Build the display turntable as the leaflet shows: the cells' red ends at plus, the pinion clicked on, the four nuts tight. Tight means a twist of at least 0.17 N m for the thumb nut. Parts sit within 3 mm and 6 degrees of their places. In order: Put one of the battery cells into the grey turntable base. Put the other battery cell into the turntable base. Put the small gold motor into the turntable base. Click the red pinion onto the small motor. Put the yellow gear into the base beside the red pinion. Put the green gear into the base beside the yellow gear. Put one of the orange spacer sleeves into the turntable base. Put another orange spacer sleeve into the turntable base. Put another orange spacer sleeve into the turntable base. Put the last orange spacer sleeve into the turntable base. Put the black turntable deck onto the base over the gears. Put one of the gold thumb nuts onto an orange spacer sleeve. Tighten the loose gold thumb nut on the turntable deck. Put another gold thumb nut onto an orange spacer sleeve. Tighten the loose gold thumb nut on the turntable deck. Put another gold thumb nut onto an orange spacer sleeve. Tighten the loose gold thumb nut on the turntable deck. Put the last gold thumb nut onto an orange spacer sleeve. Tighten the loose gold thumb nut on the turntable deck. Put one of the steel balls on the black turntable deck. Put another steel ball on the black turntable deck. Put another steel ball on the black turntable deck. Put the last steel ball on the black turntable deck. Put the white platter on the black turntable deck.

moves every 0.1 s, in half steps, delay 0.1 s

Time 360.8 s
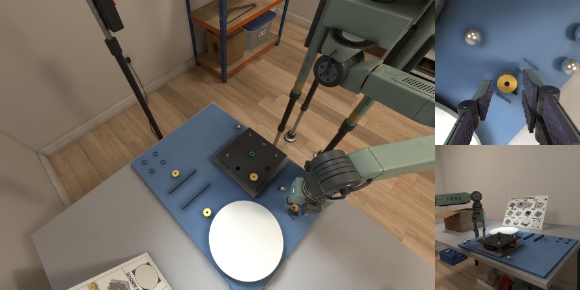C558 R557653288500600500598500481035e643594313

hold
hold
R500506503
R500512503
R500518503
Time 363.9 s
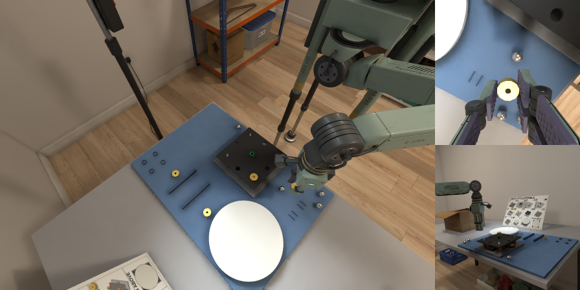C558 R554637301500600500509500600023e643579317

R491496541501408498500e497500498
R491498541500408500500e494492501
R492498539502408501500e498500499
R491498541500406500500e493492499
R489496543502408501500e492504494
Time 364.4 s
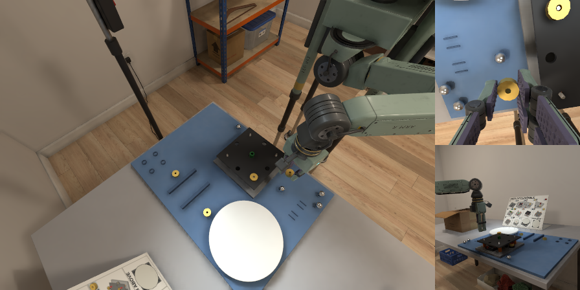C558 R552637311500600500434500575023e642578317

R488494544500406500500e488500493
R490492545501408498500e489508489
R490494545501408498500e487494494
R490498545502408501500e487500494
R488498544502408501500e487490497
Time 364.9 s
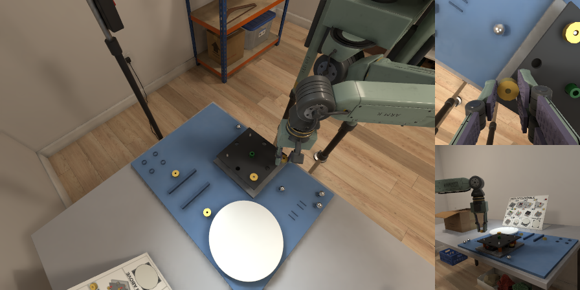C558 R549635323500600500400500503023e639578316

R492506539500410500500e486504492
R496516530501414498500e491498495
R499524520502428501500
R499522507502452501500
R499514502500476500500
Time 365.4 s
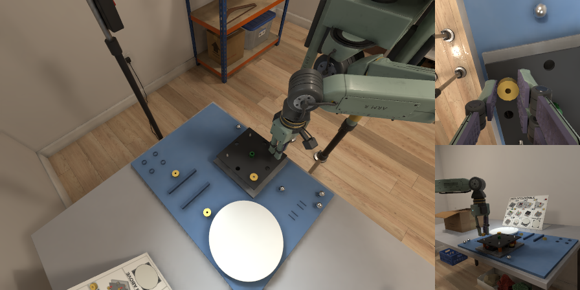C558 R547639330500600500419500441023e637576316

R498506499500490500500
hold
hold
R501504498
R501508498
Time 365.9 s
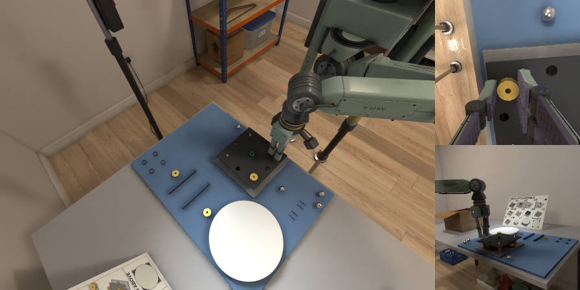C558 R547640330500600500422500437023e637575316

R500510500
R500508500
hold
hold
hold
R499504502
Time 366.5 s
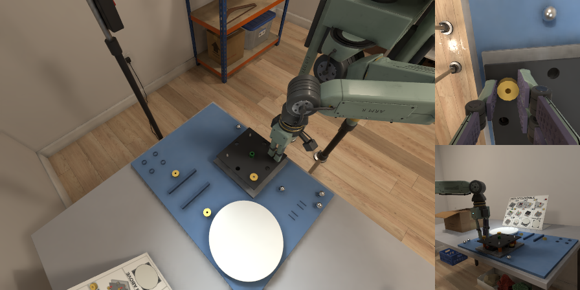C558 R547642329500600500422500437023e637576315

R499508502
R499508502
hold
hold
R497502500500546500500
R497502500500592500500
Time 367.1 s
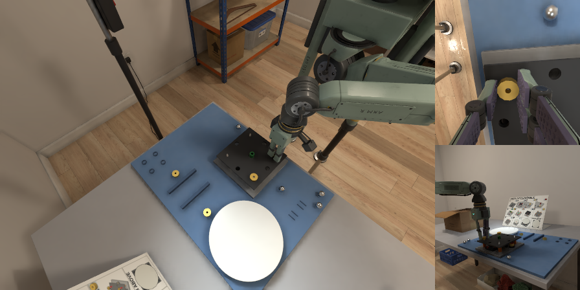C558 R547643330500600500421500439023e636577315

R497502500500616500500e496558476
R497502500500618500500
R499502502500620500500
R499502502502622501500
R499502502502618501500
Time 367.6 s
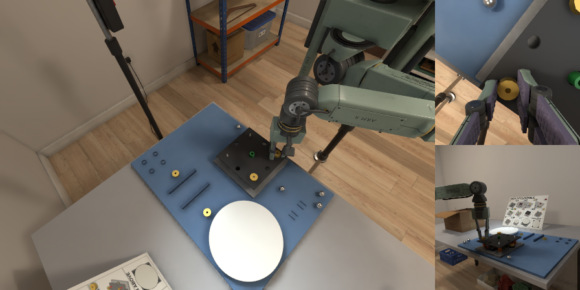C558 R547643330500600499406501534023e635590310

R499502502502620501500
R499502502500618500500e495522493
R499502502500618500500e497508498
R499502502500620500500e500500500
R499502502501620498500e498500499
